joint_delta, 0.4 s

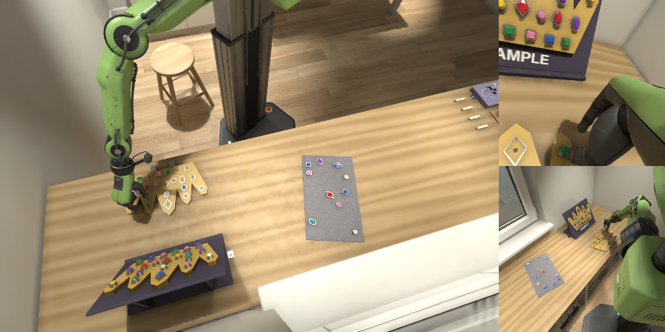R joints -57 73 54 6 132, 150 -748 72, 11 8 -99, 43 -90 -3, 11, tips 15 28 124, 15 65 125, 7 43 71, -10 40 66. Torso joints 761. Base. Camera 579 -661 882, -29 30 -91, 71 71 0

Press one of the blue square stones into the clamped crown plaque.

R515488498496483499t500500500i500500500m500501503r500500500 T532 B500500500
